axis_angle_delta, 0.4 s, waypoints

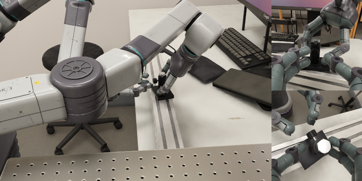R 687 163 95, -42 40 -82, 32 91 28, 40, tips 0 -29 145, 12 28 146, -12 28 146. L 632 151 110, 98 20 0, 20 -98 0, 23, tips 0 21 145, 12 -19 146, -12 -19 146. Camera 588 -795 615, 1 87 -49, 100 -4 -4

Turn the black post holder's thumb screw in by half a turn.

right position: 0.1 0.0 -0.1; rotation: 0.59 0.75 -0.30 0.1; gripper: 3.3; thumb: 0.0 0.4 0.0; index: 0.0 -0.4 0.0; middle: 0.0 -0.4 0.0
left position: 0.3 0.1 -0.1; rotation: 0.93 -0.36 0.01 0.6; gripper: 2.4; thumb: 0.0 0.0 0.1; index: 0.0 0.0 0.1; middle: 0.0 -0.1 0.1
